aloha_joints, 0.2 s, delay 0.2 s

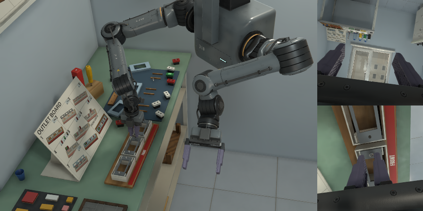R joints 76 35 -103 103 -72 -17 118, 416 -170 87, 0 -2 -100, -63 78 -2, 18. L joints 142 47 -147 129 -81 -39 -156, 512 431 420, 67 56 -50, -64 77 0, 94. Torso joints 605. Base. Camera 1098 1145 1403, -42 -66 -62, -81 58 -7
[2.483, 0.818, -2.567, 2.250, -1.408, -0.686, -2.716, 1.00, 1.319, 0.614, -1.806, 1.792, -1.259, -0.293, 2.054, 0.19, 0.605, 0.000, 0.000, 0.000]

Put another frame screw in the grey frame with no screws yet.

[2.481, 0.817, -2.568, 2.250, -1.407, -0.688, -2.713, 1.00, 1.418, 0.855, -1.826, 2.036, -1.295, -0.259, 2.044, 0.21, 0.606, 0.000, 0.000, 0.000]
